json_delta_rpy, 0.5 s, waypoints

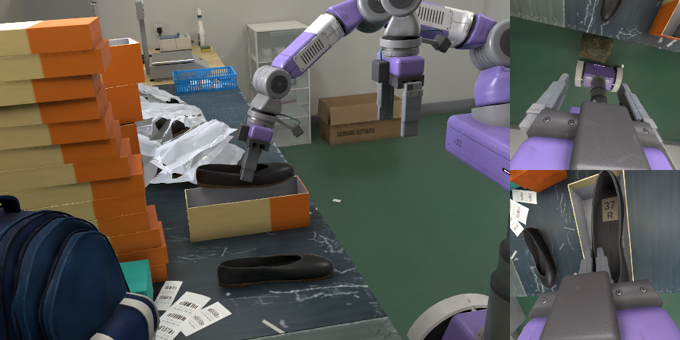R 667 -146 136, 34 13 -93, 0 -99 -14, 9. L 416 107 315, 0 0 -100, 0 -100 0, 94. Camera 817 971 613, -14 -91 -38, -98 17 -6

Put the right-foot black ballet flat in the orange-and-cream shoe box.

{"right": {"position": {"x": -0.1, "y": -2.1, "z": -38.4}, "rotation": {"roll": 1.3, "pitch": 0.1, "yaw": 1.0}, "grip": 0.01}, "left": {"position": {"x": -0.1, "y": 0.1, "z": 0.0}}}
